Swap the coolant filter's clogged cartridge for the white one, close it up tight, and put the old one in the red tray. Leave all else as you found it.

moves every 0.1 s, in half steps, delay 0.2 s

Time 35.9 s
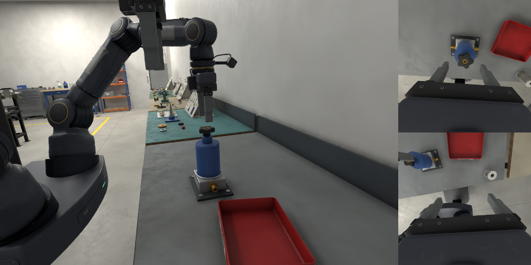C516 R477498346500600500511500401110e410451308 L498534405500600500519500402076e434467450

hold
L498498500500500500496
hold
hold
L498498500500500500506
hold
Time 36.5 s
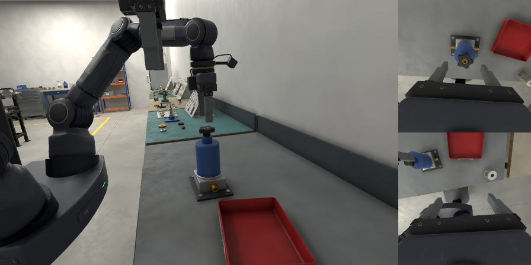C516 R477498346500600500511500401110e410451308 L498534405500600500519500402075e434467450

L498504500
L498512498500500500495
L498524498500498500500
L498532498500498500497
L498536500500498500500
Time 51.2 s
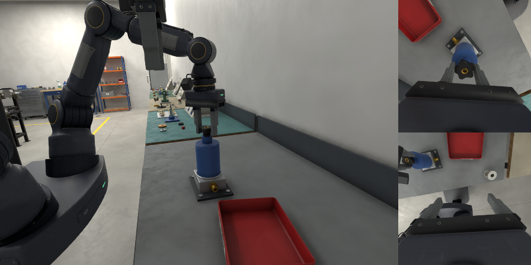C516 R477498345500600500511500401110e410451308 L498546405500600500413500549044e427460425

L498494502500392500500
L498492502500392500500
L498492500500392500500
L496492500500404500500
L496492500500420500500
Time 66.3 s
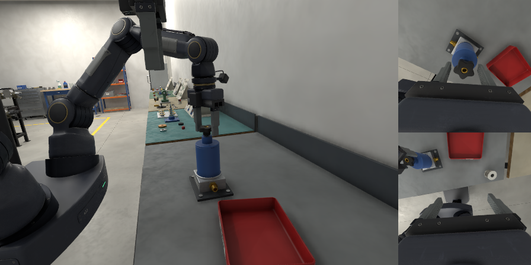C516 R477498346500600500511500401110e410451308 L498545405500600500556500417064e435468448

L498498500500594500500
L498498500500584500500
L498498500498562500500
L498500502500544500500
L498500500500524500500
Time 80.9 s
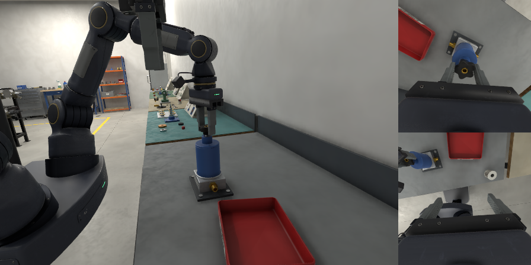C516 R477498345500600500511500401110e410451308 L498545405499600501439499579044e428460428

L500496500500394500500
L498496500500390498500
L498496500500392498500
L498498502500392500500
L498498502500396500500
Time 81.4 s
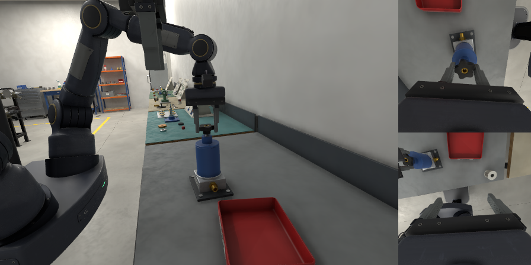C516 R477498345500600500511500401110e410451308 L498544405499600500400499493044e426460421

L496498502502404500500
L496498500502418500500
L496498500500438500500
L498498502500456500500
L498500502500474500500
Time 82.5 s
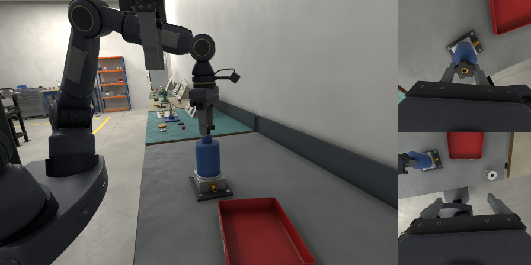C516 R477498345500600500511500401110e410451308 L498544405500600500461500408044e424461411

hold
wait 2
L496492500
L496486500
L496482500
L496480500
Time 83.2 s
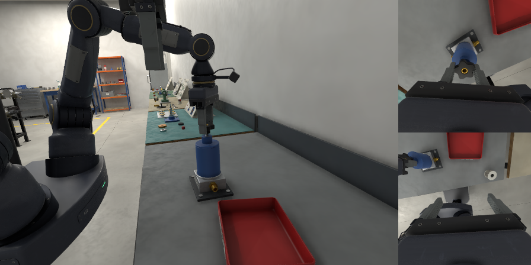C516 R477498345500600500511500401110e410451308 L498543405500600500460500408044e423460411

L496476500
L496472502
L489470515
L476468530
L460468549
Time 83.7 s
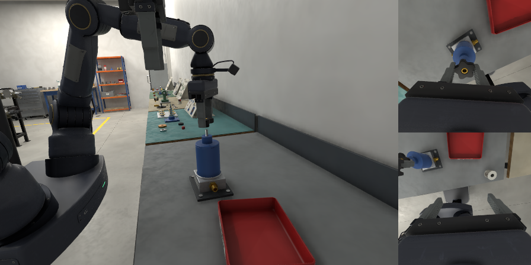C516 R477498345500600500511500401110e410451308 L498538405500600500460500408044e422459412

L447472562e452470534
L441482573
L437490573
L436494575
L436494577
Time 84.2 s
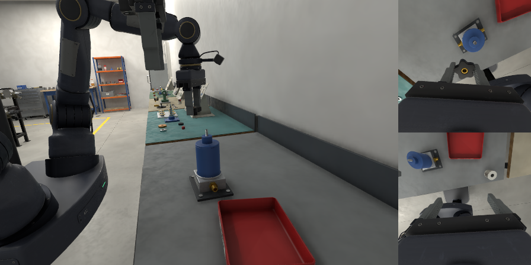C516 R477498345500600500511500401110e410451308 L487531418500600500460500408044e411453420

L436494579
L434496581
L432500579
L430502582
L432500581
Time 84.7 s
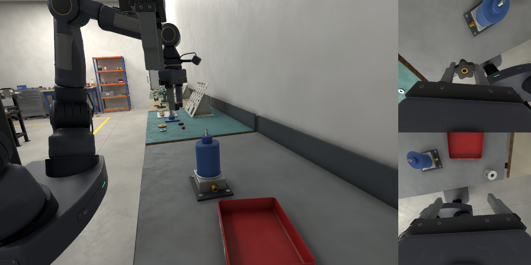C516 R477498346500600500511500401110e410451308 L471530438500600500460500408044e397447435

L436498577
L447498562
L461500543
L478498524
hold
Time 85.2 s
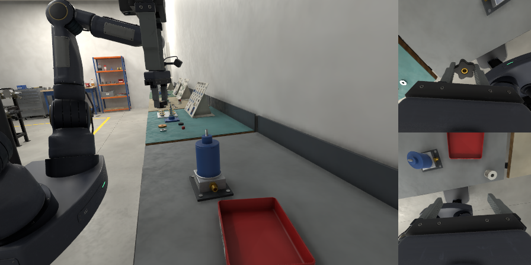C516 R477498346500600500511500401110e410451308 L455531458500600499460499408044e380450458

hold
hold
hold
hold
hold
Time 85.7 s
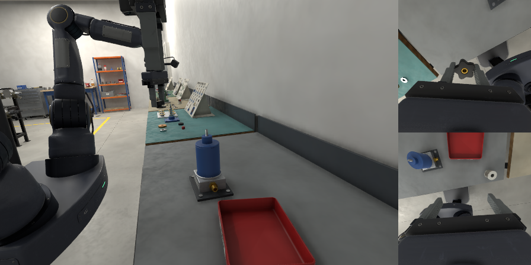C516 R477498346500600500511500401110e410451308 L452531461499600500460500408044e377451462

L498498498
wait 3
R503504514
R508510529
R516514549
R521518563
R524526578
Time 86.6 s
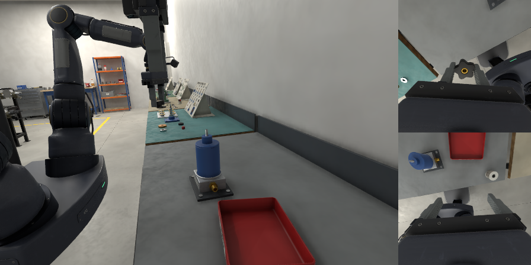C516 R478499349500600500511500401110e412452309 L452531461500600500460500408044e377451462

R527532588
R529538590
R529542584
R526546580
R526552578
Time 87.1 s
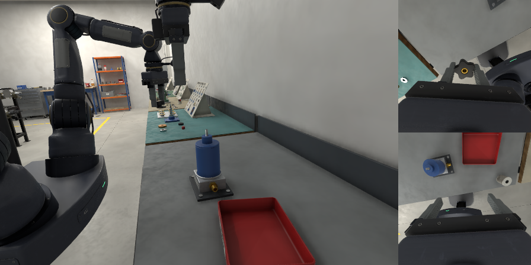C516 R486507369499600500511500401110e426454318 L452531461500600500460500408044e377451462

R524556578
R524560576
R522562573
R519562567
R516560557
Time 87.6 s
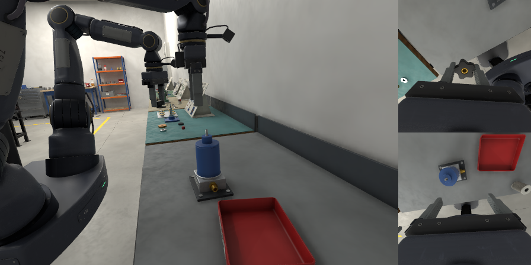C516 R493521390499600499511500401110e440460332 L452531461500600500460500408044e377451462

R514556545
R510544529
R506532520
R501514510
hold
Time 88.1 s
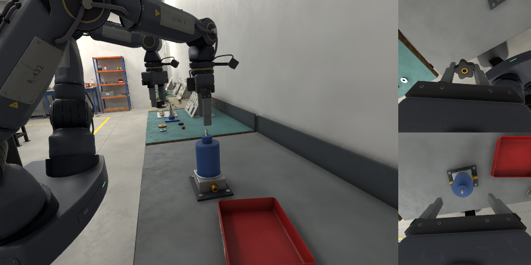C516 R497536404499600499511500401110e448468344 L452531461500600500460500408044e377451462

R498498498
hold
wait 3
R496496496
hold
hold
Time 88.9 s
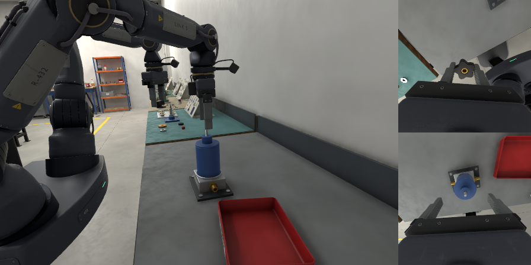C516 R498538406500600500511500401110e449469345 L452531461500600500460500408044e377451462

hold
R500512498
R500528496500500500495
R498548496
R498562496500500500491
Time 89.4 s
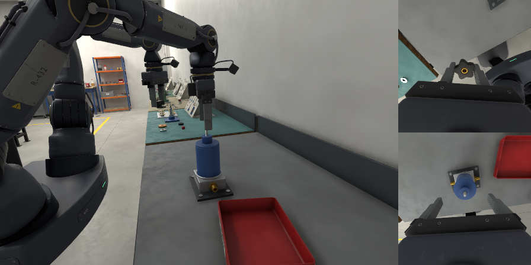C516 R498540405500600500511500401110e449469345 L452531461500600500460500408044e377451462

R498568494e520520496
R498564494
R498552496
R500538498
R500518498
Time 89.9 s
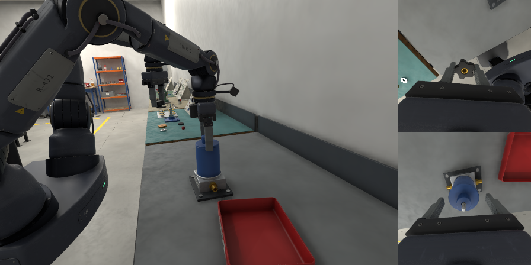C516 R497556405499600500511500401101e453472345 L452531461500600500460500408044e377451462

R500506498500500500503
hold
R498498498500500500460
R498498498502500498460
R498498498502500498460
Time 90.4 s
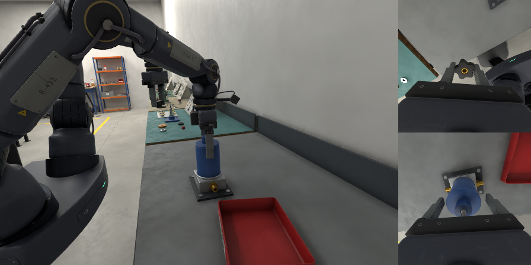C516 R498560405499600500511500401101e454474345 L452531461500600500460500408044e377451462

R498498496500500500460
R498498498500500500460
R498498498500500500460
R498498498500500500460
R500498494500500500490
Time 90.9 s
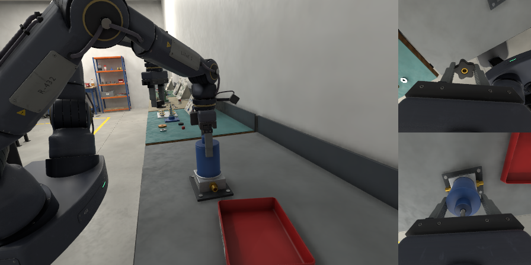C516 R498560405500600500511500401074e454474345 L452531461500600500460500408044e377451462

R500498494500500500490
R500498494500500500490
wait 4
R500494496
R500490496
R500482496
R500474498
R500466498
R500460498
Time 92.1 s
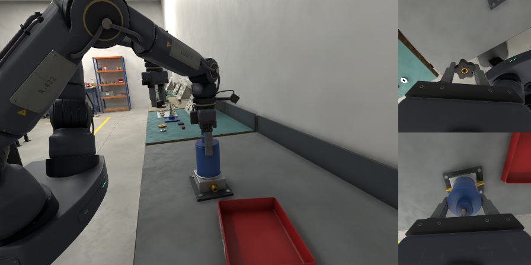C516 R498558405499600500512500401073e453473345 L452531461500600500460500408044e377451463

R498456498
R498452500
R498444498
R496436496
R496434498
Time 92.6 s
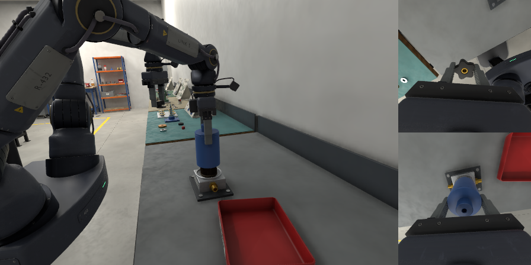C516 R498549405500600500511500401073e451471344 L452531461500600500460500408044e377451462

R496436502
R498438500
R498436496
R498440496
R498444498
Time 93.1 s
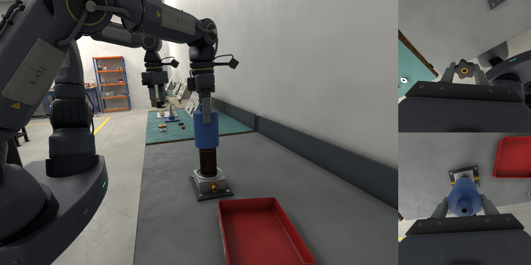C516 R498533405500600500511500401073e448468344 L452531461500600500460500408044e377451462

R498448498
R498454498
R498462496
R498472496
R498482498
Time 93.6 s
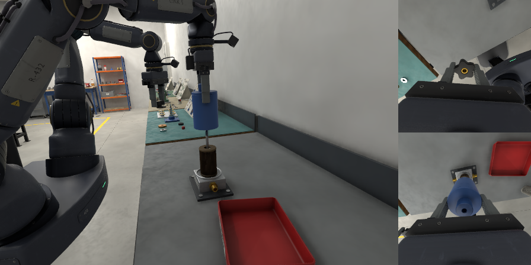C516 R497519405500600500511500401073e446466346 L452531461500600500460500408044e377451462

hold
hold
hold
R491496485
R482498471
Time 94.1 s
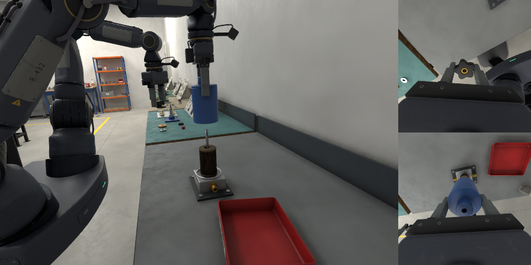C516 R497516405500600500511500401073e445466347 L452531461500600500460500408044e377451462

R473498458
R466502448e478478446
R461506441
R459512435
R461520433
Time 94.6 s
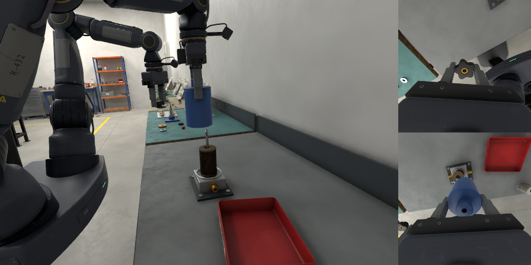C516 R492517396500600500512500401073e441462338 L452531461500600500460500408044e377451462

R465530431
R463548433
R461562439
R462572445
R468576450
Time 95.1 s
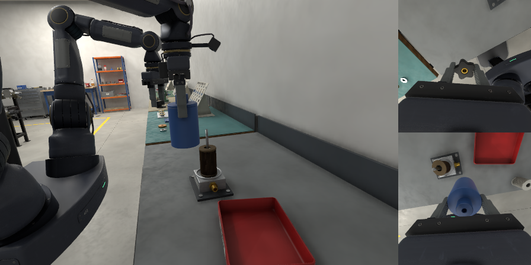C516 R482527379500600500511500401073e431456322 L452531461500600500460500408044e377452462

R473580456
R477578464
R478582470
R480580475
R485572481
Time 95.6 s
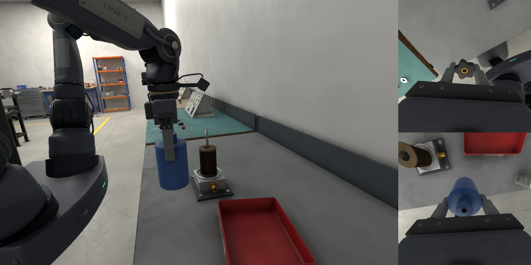C516 R475548368500600500511500401073e427455316 L452531461500600500460500408044e377451462

R489558489
R494544494
R496532498
R498524500
R498522500
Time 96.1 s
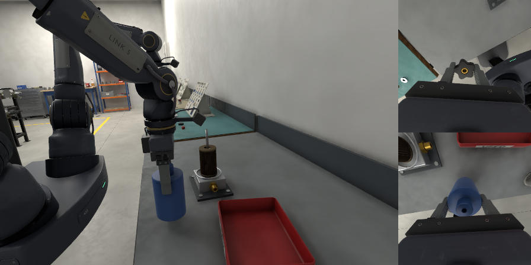C516 R473565365500600500511500401073e432457317 L452531461500600500460500408044e377452462

R498520500
R496516500
R496512500
R498506498
hold
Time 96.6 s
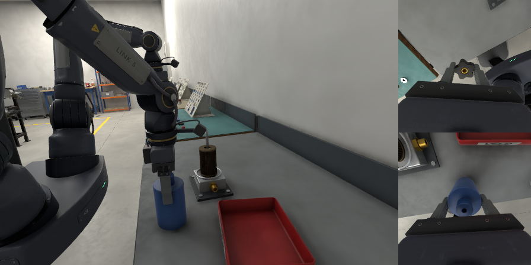C516 R472571365500600500511500401073e436459319 L452531461500600500460500408044e377452462

hold
R500504498
R500506498
R500508498
R500510498
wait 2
R500504498
R500500498500500500524
hold
